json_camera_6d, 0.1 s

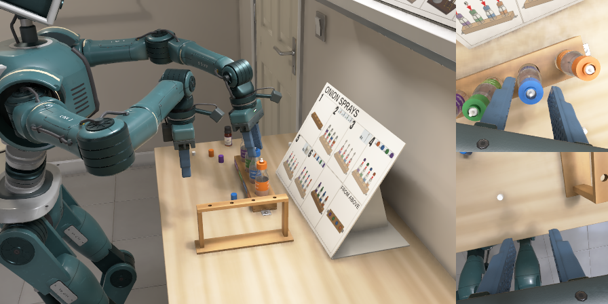R -101 36 1218, 4 90 43, 17 42 -89, 39. L 72 -9 1368, 23 91 35, -39 42 -82, 38. Base. Camera 1575, -4 -90 -44
{"right": {"position": [-0.101, 0.036, 1.218], "rotation": [0.985, -0.109, 0.133, 0.168, 0.421, -0.891], "gripper": 0.039}, "left": {"position": [0.072, -0.009, 1.368], "rotation": [0.892, -0.049, -0.449, -0.390, 0.417, -0.821], "gripper": 0.038}, "base": [0.000, 0.000, 0.000]}

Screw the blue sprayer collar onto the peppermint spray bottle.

{"right": {"position": [-0.101, 0.036, 1.218], "rotation": [0.985, -0.110, 0.133, 0.168, 0.421, -0.891], "gripper": 0.039}, "left": {"position": [0.065, -0.030, 1.359], "rotation": [0.892, -0.050, -0.449, -0.390, 0.417, -0.821], "gripper": 0.038}, "base": [0.000, 0.000, 0.000]}
